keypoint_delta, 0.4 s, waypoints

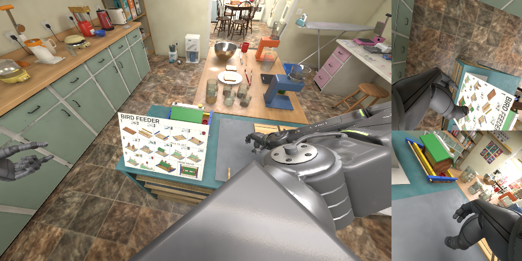R 276 563 341, 0 100 1, -21 -1 98, 40, tips 13 13 105, 20 65 105, 5 66 105, -8 34 55, -18 33 50. L -425 327 179, 60 40 69, 32 -91 25, 25, tips 13 -13 105, 13 -66 106, 6 -37 62, -8 -34 56, -18 -33 50. Base. Head -35 52. Camera 683, 0 79 62, 100 0 0

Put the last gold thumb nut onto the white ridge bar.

R562567354503500495496500502t500500500i500500500m500500500r500500499l500500500 L500500501501496500498505498t500500500i500500500m500500500r500500499l500500500 B500500500 E501500
